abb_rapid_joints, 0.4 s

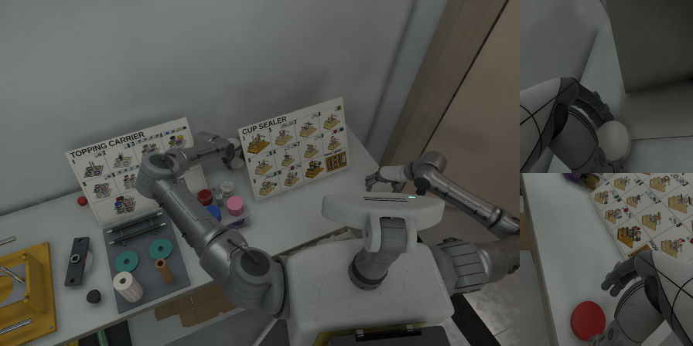R joints 16 64 -26 126 73 -60 -14, 511 -282 52, 1 1 -100, 49 87 1, 66, tips 12 10 134, 26 92 135, 7 92 135, -10 43 71. L joints 77 55 -101 84 108 -20 -14, 734 248 18, -1 -5 -100, -69 72 -3, 55, tips 12 -11 134, 26 -81 136, 7 -82 135, -11 -44 68. Torso joints 653. Base. Camera -190 231 1203, 59 -5 -81, -9 -100 -1
T_ROB_R: MoveAbsJ [15.6,63.7,-25.7,126.2,72.9,-60.5,-13.9], vmax, fine, tool0;
T_ROB_R: g_MoveTo 65.6;
T_ROB_R: Set_thumb [12.0,10.0,133.7];
T_ROB_R: Set_index [25.9,91.7,135.3];
T_ROB_R: Set_middle [7.0,91.8,135.4];
T_ROB_R: Set_ring [-10.4,43.2,71.0];
T_ROB_L: MoveAbsJ [76.9,55.5,-100.6,83.7,108.1,-20.0,-14.4], vmax, fine, tool0;
T_ROB_L: g_MoveTo 54.7;
T_ROB_L: Set_thumb [12.1,-10.8,133.8];
T_ROB_L: Set_index [25.8,-81.2,135.8];
T_ROB_L: Set_middle [7.2,-82.2,135.4];
T_ROB_L: Set_ring [-10.5,-43.7,67.7];
Set_torso [652.9];
Set_base [0.0,0.0,0.0];

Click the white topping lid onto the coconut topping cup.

T_ROB_R: MoveAbsJ [15.6,63.9,-25.5,126.5,73.0,-60.6,-13.8], vmax, fine, tool0;
T_ROB_R: Set_thumb [11.6,9.7,133.6];
T_ROB_R: Set_index [25.9,91.0,135.3];
T_ROB_R: Set_middle [6.9,91.2,135.4];
T_ROB_R: Set_ring [-10.4,43.3,70.7];
T_ROB_L: MoveAbsJ [79.9,62.1,-99.4,91.1,110.7,-23.4,-18.3], vmax, fine, tool0;
T_ROB_L: g_MoveTo 39.7;
T_ROB_L: Set_thumb [12.0,-15.4,133.8];
T_ROB_L: Set_index [25.6,-80.3,135.7];
T_ROB_L: Set_middle [7.1,-79.7,134.8];
T_ROB_L: Set_ring [-10.6,-43.7,68.4];
Set_torso [651.3];
Set_base [0.1,-0.1,0.0];
